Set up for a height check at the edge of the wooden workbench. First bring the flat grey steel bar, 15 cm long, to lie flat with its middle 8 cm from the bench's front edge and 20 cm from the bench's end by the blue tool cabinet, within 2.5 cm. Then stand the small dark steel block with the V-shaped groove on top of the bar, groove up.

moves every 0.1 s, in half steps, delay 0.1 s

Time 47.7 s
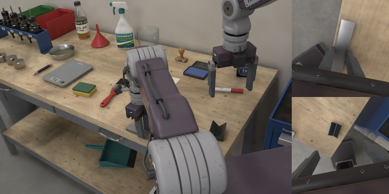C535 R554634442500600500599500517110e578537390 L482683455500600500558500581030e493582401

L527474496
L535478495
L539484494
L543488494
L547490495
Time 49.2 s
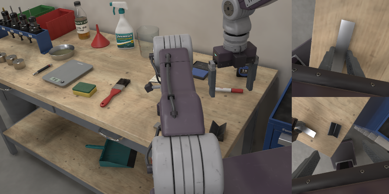C535 R554634442500600500599500517110e578537390 L508683454500600499558500581030e508577402

hold
hold
L501496498
hold
L501498498500500500525
hold
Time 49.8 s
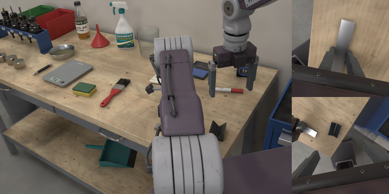C535 R554634442500600500599500517110e578537390 L509684454500600500558500581030e508578402

hold
hold
hold
L501492498
L501482498
L499466497
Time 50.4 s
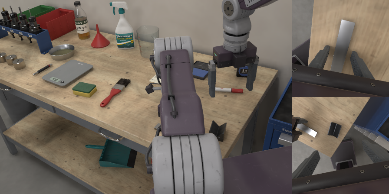C535 R554634442500600500599500517110e578537390 L509683454500600500558500581055e508578402

L495452496
L487438490
L477428487
L461426480500500500500
L444432473
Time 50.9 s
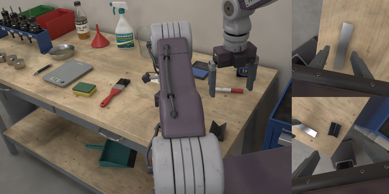C535 R554634442500600500599500517110e578537390 L506670453500600500558500581055e506567399

L428444465
L416458457
L410470455
L410478455
L420484459
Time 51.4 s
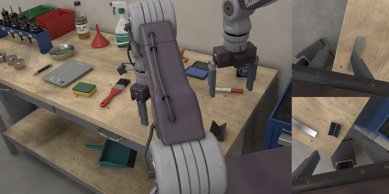C535 R554634442500600500599500517110e578537390 L487657444501600501558499581055e496553391

L431488462
L443494466
L454496471
L468496478
L479496487
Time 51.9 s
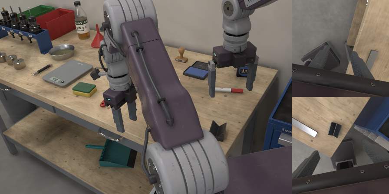C535 R554634442500600500599500517110e578537390 L469654435501600500558499581055e487549386

L490498494
hold
hold
hold
R499504497502504501500
R494512498503506499495
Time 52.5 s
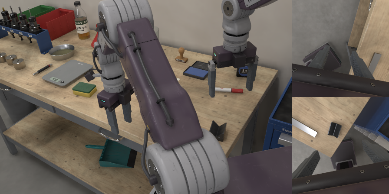C535 R554634442500600500599500517110e578537390 L466654433500600500558500581055e485548385

R489526500504512500500
R486538503508518501489
R484548502511524500500
R483556504512528498494
R485562505512532498500
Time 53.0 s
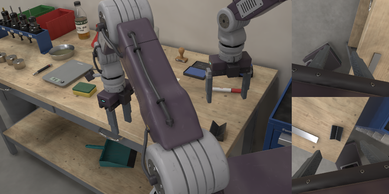C535 R550642442501600505600499503099e575540391 L466654433500600500558500581055e485548385

R485566505513532499495
R489568506513530499500
R493566506513530501496
R497558507513526501500
R501546507511522500500
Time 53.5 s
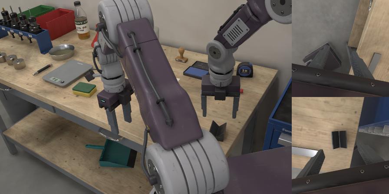C535 R547660444505599515597498475084e568548396 L466654433500600500558500581055e485548385

R502530505506514500500
R504516501504510500500
R502506501
R503502499
hold
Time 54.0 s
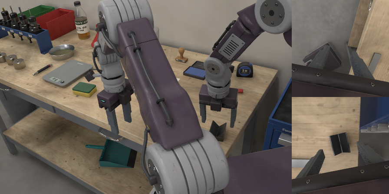C535 R547668446508598519593500462084e565553398 L466654433500600500558500581055e485548385

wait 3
R503496497
hold
R503498497
R503498497
hold
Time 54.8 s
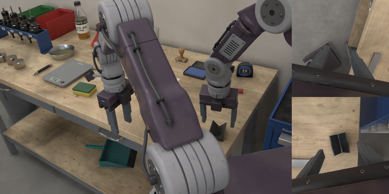C535 R547668446508598519593500462084e565553398 L466654433500600500558500581055e485548385

R503500499500500500497
R503504499
R504510501
R503520503
R505530504502500501496
R504536506
